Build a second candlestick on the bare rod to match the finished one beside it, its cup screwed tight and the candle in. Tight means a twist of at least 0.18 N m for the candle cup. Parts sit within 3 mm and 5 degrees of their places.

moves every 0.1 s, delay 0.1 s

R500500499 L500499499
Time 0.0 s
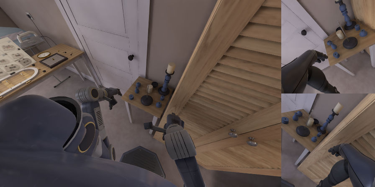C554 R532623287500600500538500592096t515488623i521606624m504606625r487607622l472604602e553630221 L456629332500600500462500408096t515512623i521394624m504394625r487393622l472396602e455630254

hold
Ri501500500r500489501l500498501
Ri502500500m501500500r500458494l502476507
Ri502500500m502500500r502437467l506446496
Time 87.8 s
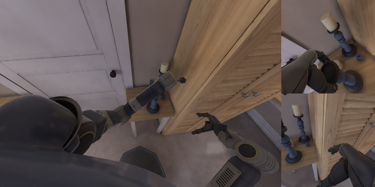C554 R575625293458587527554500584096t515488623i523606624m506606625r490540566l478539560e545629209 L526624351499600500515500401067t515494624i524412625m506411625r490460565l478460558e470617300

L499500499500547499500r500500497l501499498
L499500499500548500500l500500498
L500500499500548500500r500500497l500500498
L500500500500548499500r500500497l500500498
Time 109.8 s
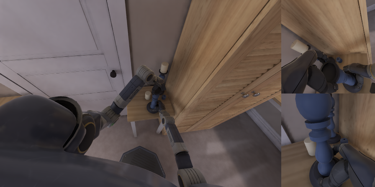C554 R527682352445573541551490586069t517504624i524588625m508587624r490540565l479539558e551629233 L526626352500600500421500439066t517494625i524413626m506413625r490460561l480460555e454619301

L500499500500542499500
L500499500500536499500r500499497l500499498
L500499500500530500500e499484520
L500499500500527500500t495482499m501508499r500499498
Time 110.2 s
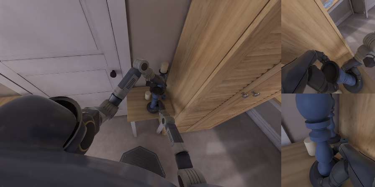C554 R527682352445573541551490585069t517504624i524588625m508587624r490540565l479539558e551629233 L526625352500600500400500494065t518494625i523413626m505414625r490459558l479460553e453614309

L500499500500527500500
L500499500500527500500t493482499m502508499r500499499l500499499
L500499500500525500500
L500499500500516500500t491482499i500509500r499499499
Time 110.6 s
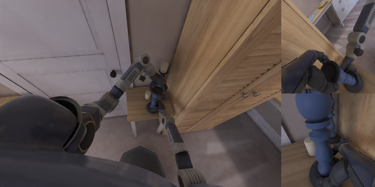C554 R527682352445573541551490586069t517504624i524588625m508587624r490540565l479539558e550629233 L526625352500600500404500528065t519494625i523413626m505414625r490458557l479460552e454607316

L500499500500507500500
Lt490483498l500499500
hold
hold
hold
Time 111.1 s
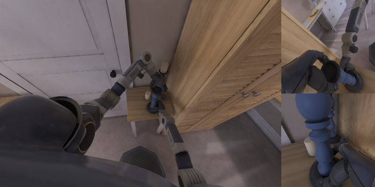C554 R527682351445573541551490586069t517504624i524588625m508587624r490540565l479539558e550629232 L526625352500600500411500545065t518493625i523413626m506414625r489457556l478458551e455604318

L500499498t490483498i501509500
L500498498
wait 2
Lt496491500i500504500m501504500
Lt501500500i499500500m500501500
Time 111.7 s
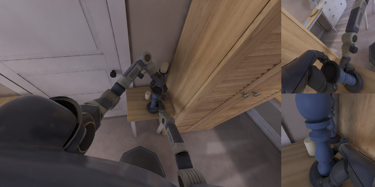C554 R527682351445573541551490585069t517504624i524588625m508587624r490540565l479539558e550629232 L526625352500600500411500545065t516494625i524414626m506414626r489457556l478458551e455605318

Lt500501500i500498500m500499500
Lt500502500i500497500m500497500
Lt499503500i500496500m500496500
Lt499507500i500492500m500491500r500501502l500501501
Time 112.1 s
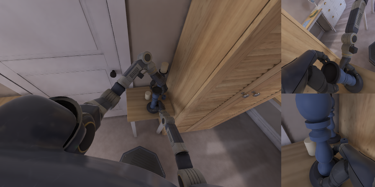C554 R527682351445573541551490586069t517504624i524588625m508587624r490540565l479539558e550629232 L526625352500600500411500546070t517496625i524412626m505412626r489457556l478458551e455604318

Lt499509500i500491500m501490500r501503503l501503503
Lr500502506l500501504
Lr500501504l500501503
Lr500500503l500501505
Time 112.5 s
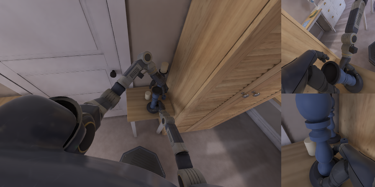C554 R527682351445573541551490586069t517504624i524588625m508587624r490540565l479539558e550629233 L526625352500600500411500546090t515506625i524401626m506401626r490460560l479460554e455604318

R500501496 L501494502500499500500r500500502
R502491494 L503483505500498500500t500499500r500500502l501501504
R509480492498501500500 L506483514501494500500r500500502
R517471489498503499500t499500500i500501500r500500502l500500501 L508495528501488499500r500500502l500500501
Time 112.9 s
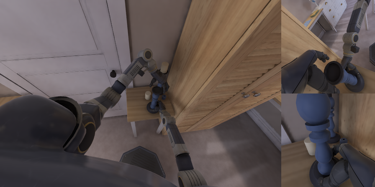C554 R527679349445574540551492586068t516505624i524588625m506589625r490540565l479539558e551629230 L527620353500600500410500544090t515506625i524401626m506401626r490460563l479461559e456602319

R522470481496506498500 L504511535502486499500r500500502
R525469474495508497500 L494525535503487499500r500500502
R525469469495510496500 L487536530503489499500
R523470466495511496500 L485543524502491499500
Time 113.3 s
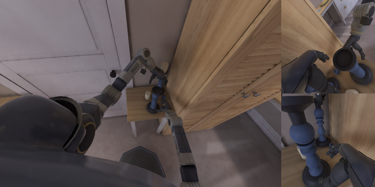C554 R538666341452578540559494581069t515505624i524589625m506589625r490540566l478539559e551630221 L527627368501600503403500526089t515505625i524401626m506401626r490460566l479461559e457600321

R521471465494511497500 L485546519501493500500
R521470465494511497500 L485546515501494500500
R520470465494511497500 L485545511500494500500
R519470464495511498500 L485544509498495501500e498503498
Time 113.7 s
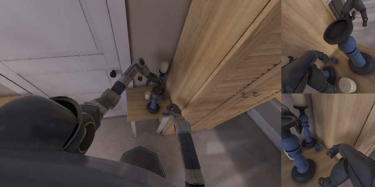C554 R548653326463583541572497570069t515505624i524589625m506589625r490540566l478539559e552629210 L521647377501600503401500516089t515505625i524401626m506401626r490460566l479461559e456604318

R517474468495509498500 L487538506498496501500
R513481476496505499500 L490528503499497500500
R508488485498502500500 L494518501499498500500
L498507500500499500500
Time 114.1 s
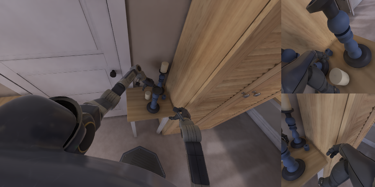C554 R555643314470586540579500561069t515505624i524589625m506589625r490540566l478539559e552628203 L515662379500600500401500510089t515505625i524401626m506401626r490460566l479461559e456605317

L500500499
hold
hold
L499508499t500495500i500507500m500504500
